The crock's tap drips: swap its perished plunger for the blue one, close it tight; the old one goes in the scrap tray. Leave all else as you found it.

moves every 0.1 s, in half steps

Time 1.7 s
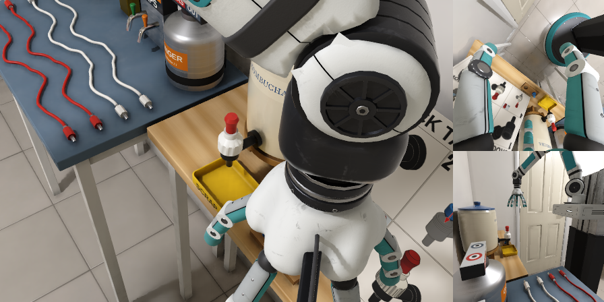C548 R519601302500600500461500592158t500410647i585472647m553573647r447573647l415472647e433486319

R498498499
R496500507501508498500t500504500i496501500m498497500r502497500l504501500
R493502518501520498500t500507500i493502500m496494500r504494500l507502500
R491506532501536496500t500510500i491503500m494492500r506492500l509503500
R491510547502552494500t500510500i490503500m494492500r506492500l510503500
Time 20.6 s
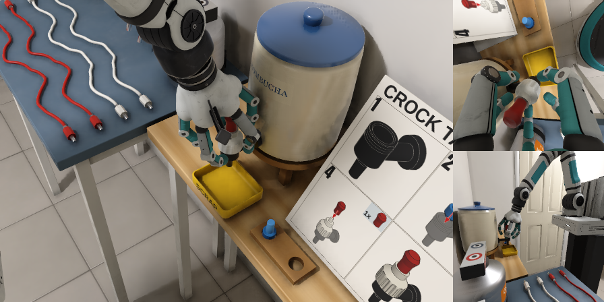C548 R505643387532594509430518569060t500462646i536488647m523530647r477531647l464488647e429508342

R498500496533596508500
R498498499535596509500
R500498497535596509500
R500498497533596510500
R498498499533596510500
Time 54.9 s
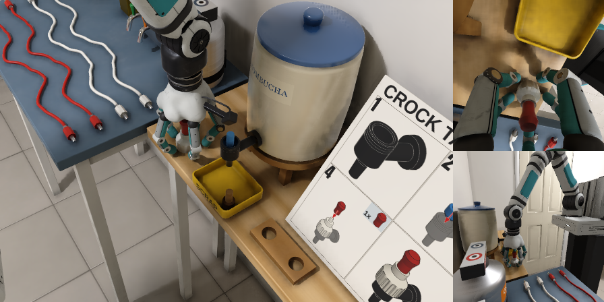C548 R485671411500600500400500500054t500465647i534489646m521529647r479529647l466489646e445525368

R497498497t500506500i496501500m497496500r503495500l504501500
Rt500509500i492502500m495493500r505492500l508502500
Rt500506500i490503500m494492500r503495500l510503500
R498496499t500506500i496502500m497496500r504495500l504501500
Rt500501500i496502500m497496500r501499500l504502500
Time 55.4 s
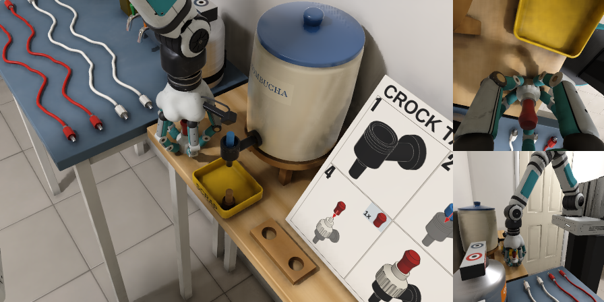C548 R485670411500600500400500500039t500473647i526492647m516522647r483523648l473491647e444525368

Rt500505497i495502497m496495497r505493496l506502497
R498496496t500512494i485505492m490486492r511485491l516505492
R498482496t500517491i479507488m486481487r514480487l522507488
R500464494501498498500t500516492i480506489m487482488
R503444484501498496500t500514493i483505491m489485490r511484490l518506490
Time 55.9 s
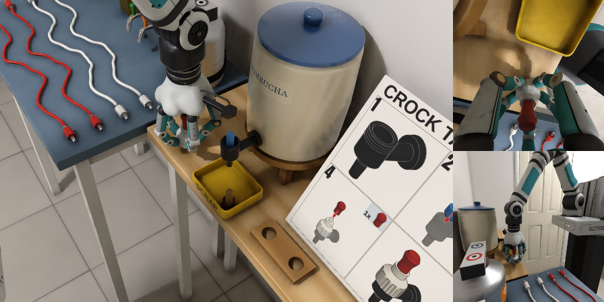C548 R485665411501600500400501499035t500474646i524492645m515521646r485521646l475492646e443522366

R508428470500500494500t500512495i486504494m491487493r509486493l515505493
R514418456501498493500i485504493r509486492l516505492
R520416446504496490500t500514493i484504492m490486491r510484491l517506491
R528418440502498489500t500516493i481505491m489484490r512483490l519506490
R534420439502498489500t500517491i479506489m488482488r513481488l521507488
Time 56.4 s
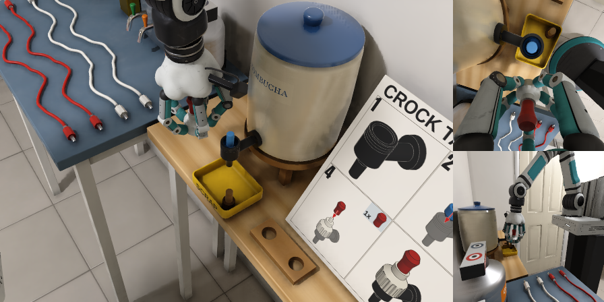C548 R491643397510599503401510497035t500474646i524492645m515521646r485521646l475492646e431510349

R543426444503496487500t500518491i478506488r513480487l522507487
R552438449502496486500t500517491i479505489m487481488r513480488l522507488
R544474459500498487500
R531508471502500491500
R516526485501500496500t500515493i482504491m490484491r510483491l519506490
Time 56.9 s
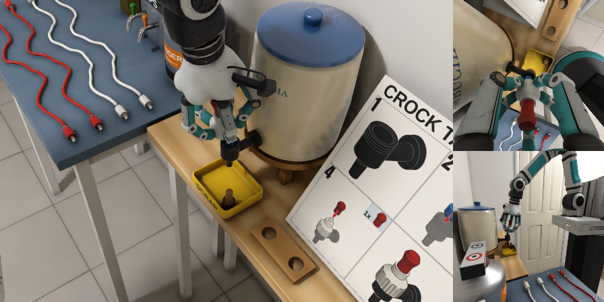C548 R502634387519598506402520496035t500474646i524492645m515520646r485521646l475492646e426507340

R505528494t500512495i485503494m492487493r508486493l515505493
R500516497
Ri485503493
R497498497t500513494m492488493
Ri486503493r507487493
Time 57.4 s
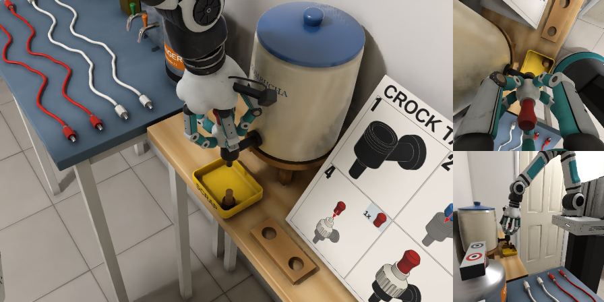C548 R502639387520598505402520496035t500474647i524492646m515520646r485521646l475492646e428507341

hold
hold
R501504496
R503508497
R503508497
R503506497t500512494m492489494r506487494l515504493
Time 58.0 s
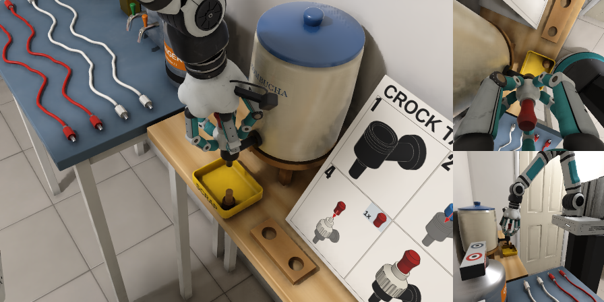C548 R503640387520598505402520496035t500474647i524492646m515520646r485521646l475492646e430508342

R507502498
R508500499
R510498501
R508500499499500502500t500513494i485502493m492487493r507486493l516505492
R508500499498500509500t500514493i484502492m491486492r508485492l517505491
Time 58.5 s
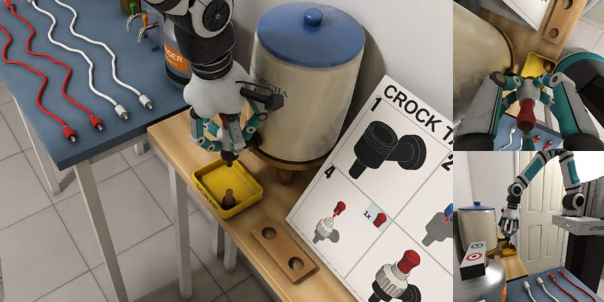C548 R505641387519598505402519495036t500474646i524492645m515521646r484521646l475492646e432509343

R510500501497500516500t500516492i481503490m490484490r510482490l520506489
R510502501496500520500t500517491i479504489m488482488r512480489l522506487
R507504501494500519500t500518491i478504489m488481488r512479488l524506487
R503504500495500515500
R501504498499500510500i477504488l524507486
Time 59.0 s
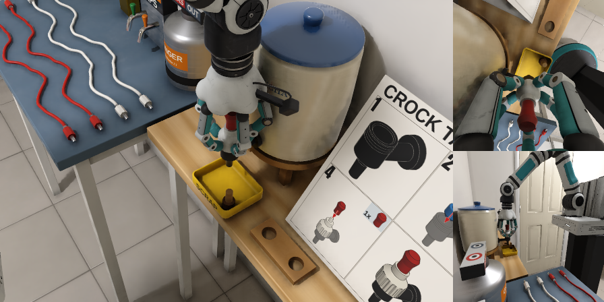C548 R505642387501600500400501495035t500474646i524492645m515520646r485521646l476492646e439512346

Rm487480488
hold
hold
R498500499499506502500
R496502499499512502500i478503488m488481487l523507487
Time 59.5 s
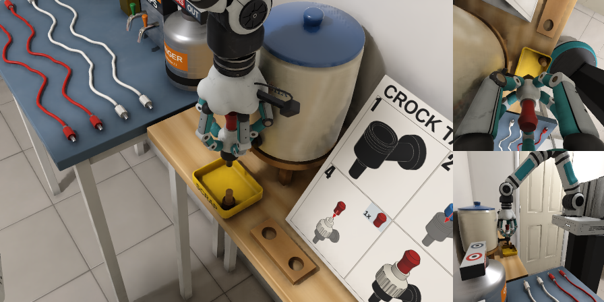C548 R505642387500600500400500497035t500474646i524492645m515520646r485521646l475492646e440513347

R496502499501518498500
R497500497502526494500
R494500498507540482500
R493500496515552471500
R493500496518556473500i478504489m488483489r510481490
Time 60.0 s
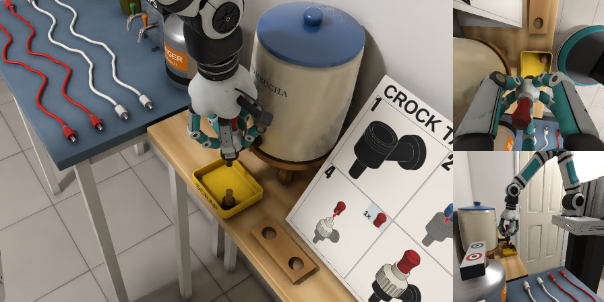C548 R505642387516599505407514534034t500473647i524491645m514518644r485519645l475491647e434510344

R495500496519558482500
R497500497519558484500i480504490m490486492r511483490
R498500499520564489500
R500500497525578495500i482503492m492487494r511483490l525507485
R500500497527586499500
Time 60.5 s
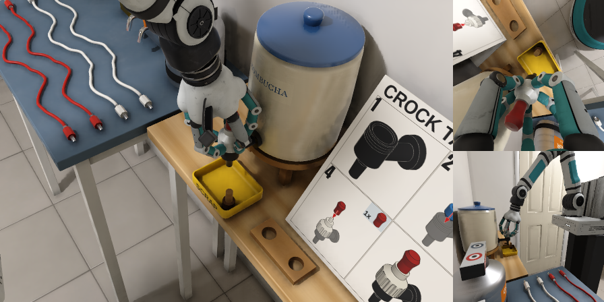C548 R504642387528596507449509585034t500473647i522491643m513519644r483520647l473491648e430508342

R500500497529590504500t500519490i484503494
R501500496531594503500
R501500496531596503500i483502494m492485492r513481488l527506483
R500500497531596503500t500519490i482502493m491482490r514479486l529506481
R500502497531596503500i481502493m490481489r515478485l530506481
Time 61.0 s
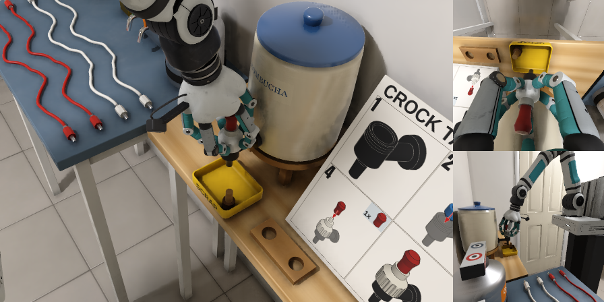C548 R505642387528596507536483592035t500476645i523492643m514521646r483522648l474493646e430508343

R500502497531596503500i480503492m488480487r516476483l530505481
R500500497531596503500i479503491m486479485r516475482l530504481
R498500499533596502500t500518491i477503490m484478484r516474481l531504481
R498500499533596502500i476503489m483477483r517473480
R500502497531596503500i476504488l529503483
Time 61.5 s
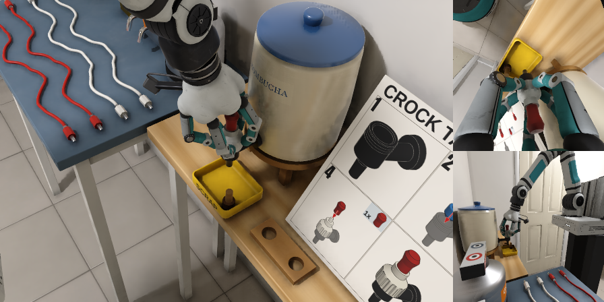C548 R504642387528596507594471520036t500477644i523492646m518521647r485523648l476495644e430508342

R500502497531596503500
R500502497533596505500i476506487m479478482l528501485
R501502498533598505500
R501502498533600505500t500517493i476509486m476479481r512473483l526499487
R501502498534598503500t500517492i476511485m475480481l526498488
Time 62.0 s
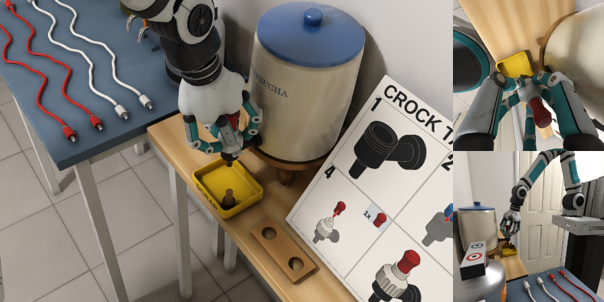C548 R504642387528596507570485430035t500476645i525489647m521519648r489523645l477496642e430508343

R501502498530586502500i476512484m474481481r509473485l525497488
R501502498523568501500t500517491i477513485m474483482r507475487l524496490
R501502498515540497500t500517491i478513486m474485483r505477489l522496491
Rt500517491i478513486m475486484r504478490l521497491
Rt500517491i478511486m477486485r505481492l519499492
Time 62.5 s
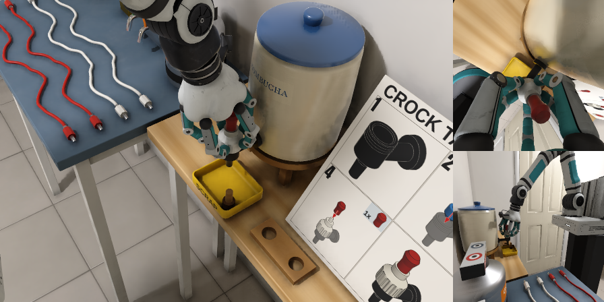C548 R505642387528596506535496406035t500474646i527493648m516521647r484518644l478489643e430508343

Rt500516492i476507486r508484493l518503493
R498498499500500500500i476505486m482483486r510486493
hold
Rt500517491r511486493l518506493
hold
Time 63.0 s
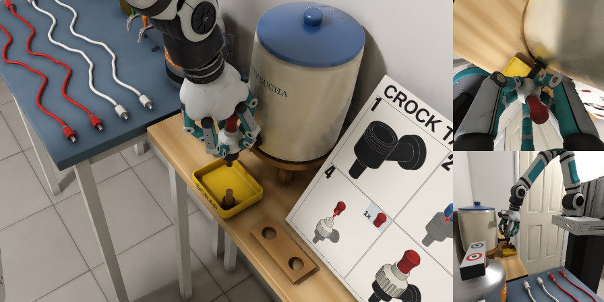C548 R505642387527596505534496406035t500474647i526493647m515521647r483518644l478488644e430508343

R498498499500500500500i476504486m483482486r512487493l517507493
hold
Ri475503486r513487493l516508493
R497498497
hold
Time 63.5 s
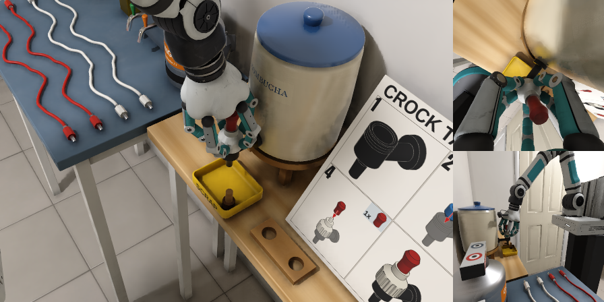C548 R505642387525597504534495406035t500474646i526492647m516521647r484519645l477489644e430508343

R500498497500500500500i475503486m483481485r513488493l516509493
hold
hold
hold
R497502497506498490500t500510495i484502492m489488492r508492496l509505496
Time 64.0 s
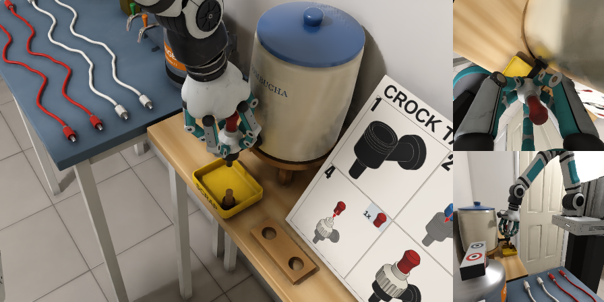C548 R505642387524597504534495406035t500474646i526491647m516521647r484519645l477489644e431509343

R495504496509496484500t500502499i497500499m498498499r501498499l502501499
R496504499507494485500t500499500i501500500m499500500r499500500l500499500
Rm499501500l499499501
R498502499501498496500t500499500r499500500l499500501
R500502497498492496500t500499500i500499499m499500499r499500500l498500500
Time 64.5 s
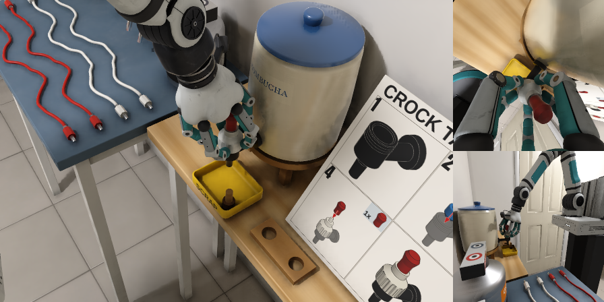C548 R505642387532594508537496407040t500473647i528491648m518523648r483521645l476488644e429508342

R500500497491468495500t500495500i503498499m501503499r498502500l496499500
R498500499481442494500t500492500i507497499m504507499r495508501l489499501
R498498499472422492500t500491500i509496499m506509499r493511501l484499502
R500498497468410491500i506498500m504506500r496508501l489500502
R500498497468406491500r499503501l496500501
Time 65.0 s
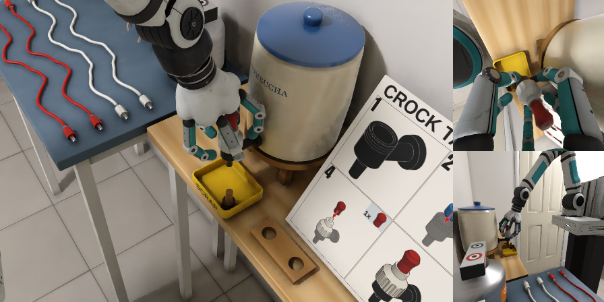C548 R505643387533594509585475453060t500463647i536488647m523531646r477531646l462488646e429508342

R500498497467404492500
R498498496465404491500t500499500m499500500l502501500
R498500496468404491500
R498498499468404491500
R500498497467404490500r500501500
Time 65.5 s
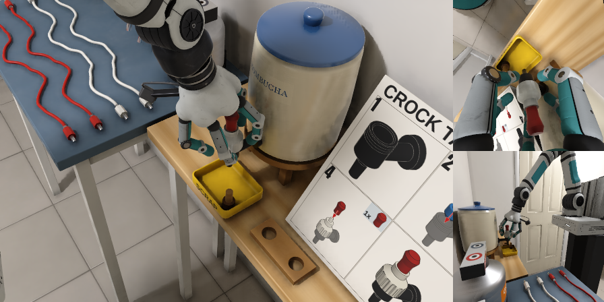C548 R505643387533594509582467547060t500462647i537488647m522531647r478530647l464488646e429508342

R500498497465404491500
R498498499467406492500
R498498499468406491500
R500498497467404490500
R500498497465404491500
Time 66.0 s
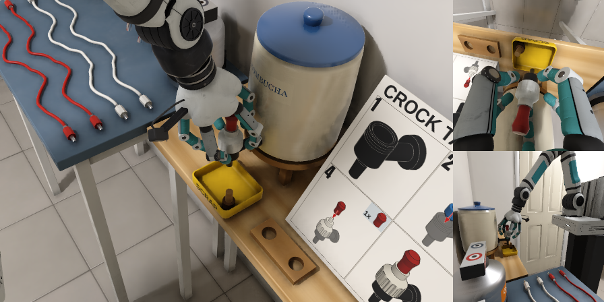C548 R505643387533594509515485598060t500462647i537488647m522531647r478531647l464488646e429508342

R500498497465404491500
R500498497468404491500
R498498496468404491500
R498498496467404490500
R500498497465404491500
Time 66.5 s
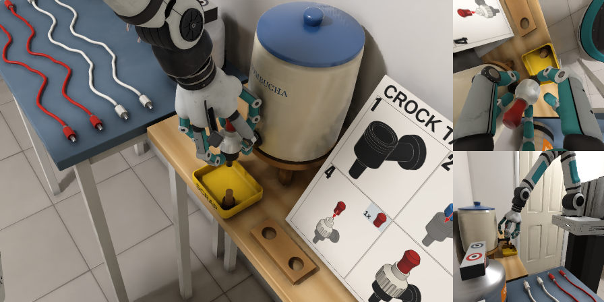C548 R505643387533594509425521562060t500462647i537488647m522531647r478531647l464488646e429508342

R498498499465404491500
R498498499468404491500
R500498497468406491500
R501498496468408491500
R500498497472418492500
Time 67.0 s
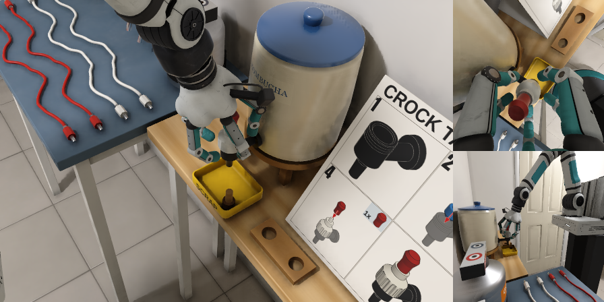C548 R505643387533594509410534473060t500462647i537488647m522531647r478531647l464488646e429508342

R497498497478436494500
R497498497487464497500
R500498497496488499500
hold
hold
hold
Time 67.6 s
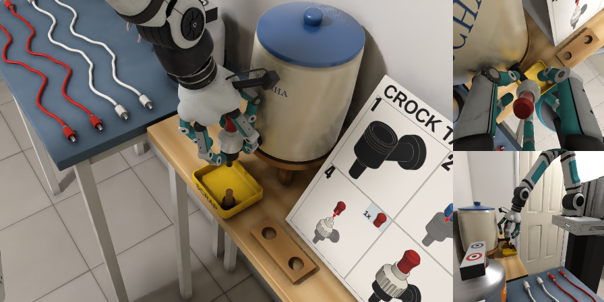C548 R505643387533594509420532450060t500462647i537488647m522531647r478531647l464488646e429508342

hold
Rt500504500i496501500m498497500r502496500l503501500
R500498497500502503500t500507500i493503500m496494500r504494500l506502500
R500498497500502506500t500510500i490503500m494492500r506491500l509503500
R500498497500502506500t500511500i489504500m494491500r506491500l510503500
R500498497500502503500t500505500i495502500m497496500r503495500l504501500
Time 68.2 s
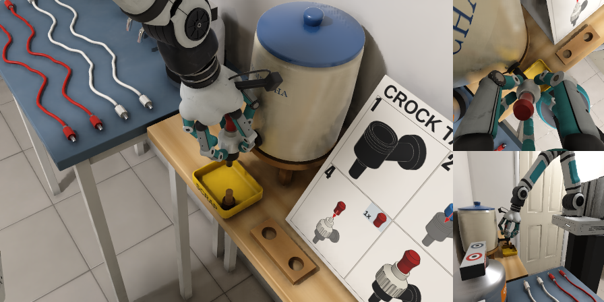C548 R505643387530595508418530451040t500472647i528491647m517523647r484523647l473491646e429508342

R498498496502508501500t500499500i499500500m497496500r503496500l504501500
R497498497509530502500t500504498i495501498m498496498r503496498l503501499
R498498499517554504500t500510496i488504495m494491495r507491495l510503496
R500498497524574505500t500513495i485506493m492490494r508489493l512504494
R500498497529590506500r507489494
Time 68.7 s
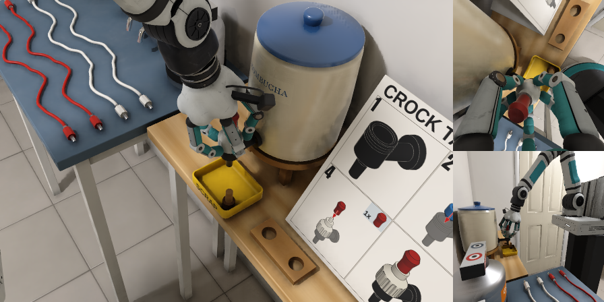C548 R505643387530595508405530498037t500472647i525491646m516521646r485521647l475492646e430508342

R500498497530596508500m492491495l512503494
R498498499530596508500i489504495l512502494
R498498499530596508500m492491495r507489494l513502494
R497498497532596506500t500511495i489504496m491490495r508488493l515503493
R498500499533596508500t500510496i491503497m492491495r507489494l515503493
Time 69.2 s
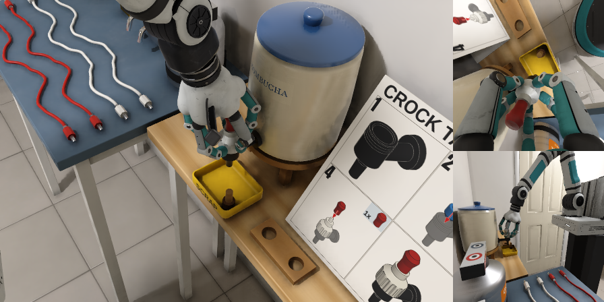C548 R505643387529595507443512581037t500474646i523492644m515522646r484521647l473492647e430508343

R498500499533596508500t500511495i490504497m491489494r508487492l517503491
R500500497533598505500t500512495i489504497m490488493r510484491l520504490
R498500499533598505500t500513495i487505496m488486492r511482489l522504489
R498500499534596506500t500512495r511481488
R500500497534596506500i488504496m488487492r512480488
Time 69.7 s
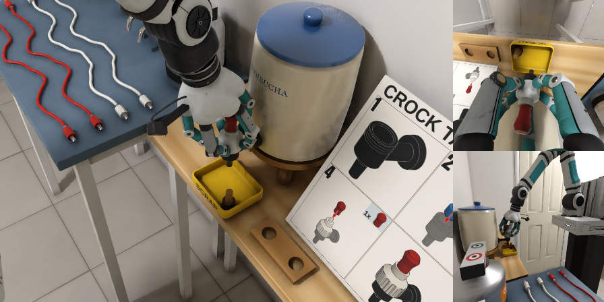C548 R504643387529596507532484593036t500476645i523493645m515521647r484523648l473493647e430508343

R500500497533596505500m488487491r511480488l522503488
R500502500533596505500t500509496l521502489
R500502500533596505500m486486490l519501491
R501502498533598505500
R501502498533598505500
